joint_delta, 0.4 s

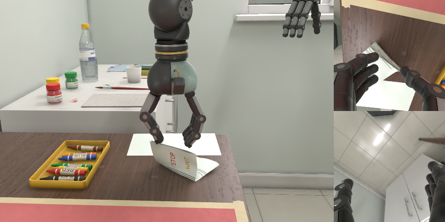R joints 133 -8 -122 69 -71 52 73, 558 51 1006, 0 0 -100, 0 100 0, 126, tips 0 -75 145, 23 74 147, 0 74 147, -23 74 147. L joints -45 121 17 64 -70 34 -42, 480 667 847, -1 -1 -100, 62 78 -1, 38, tips 0 28 145, 23 -27 147, 0 -27 147, -23 -27 147. Torso joints 584. Camera 13 1084 1088, 73 -62 -29, -65 -76 -1

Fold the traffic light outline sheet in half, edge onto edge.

R499501501501500498501500 L505498496506505496874501t500500500i500499500m500500500r500500500 T501
